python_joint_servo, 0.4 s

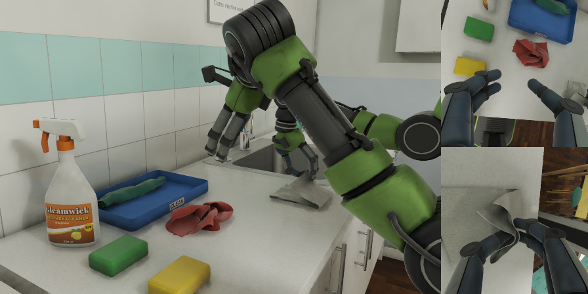R joints 6 31 76 1 -101 169, 580 -285 67, -55 -6 -83, -83 -9 56, 0, tips 0 -8 143, 12 6 145, -12 6 145. L joints -1 19 119 45 -97 115, 610 116 232, 45 -12 -88, 13 -97 20, 40, tips 0 29 146, 12 -28 146, -12 -28 147. Torso joints 694. Base. Camera 277 647 381, 53 -82 -24, -84 -54 1
right.servo_j([0.102, 0.546, 1.333, 0.023, -1.771, 2.943])
right.gripper.move(0.000)
right.move_thumb(0.000, -0.008, 0.143)
right.move_index(0.012, 0.006, 0.145)
right.move_middle(-0.012, 0.006, 0.145)
left.servo_j([-0.022, 0.340, 2.078, 0.792, -1.686, 2.004])
left.gripper.move(0.040)
left.move_thumb(0.000, 0.029, 0.146)
left.move_index(0.012, -0.028, 0.146)
left.move_middle(-0.012, -0.028, 0.147)
torso.move(0.694)
base.move(0.000, 0.000, 0.000)

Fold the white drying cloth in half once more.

right.servo_j([0.098, 0.571, 1.273, 0.018, -1.754, 2.946])
right.move_thumb(0.000, -0.003, 0.141)
right.move_index(0.012, 0.002, 0.143)
right.move_middle(-0.012, 0.002, 0.143)
